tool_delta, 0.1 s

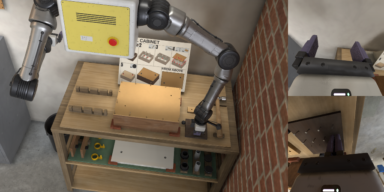R 370 1375 1037, 0 100 0, -11 0 -99, 2. L -450 1025 1415, 7 22 97, 99 8 -9, 94. Base. Camera 1416, 4 73 69, 100 -5 0

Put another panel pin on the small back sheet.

R500500484500500500498 B500500500
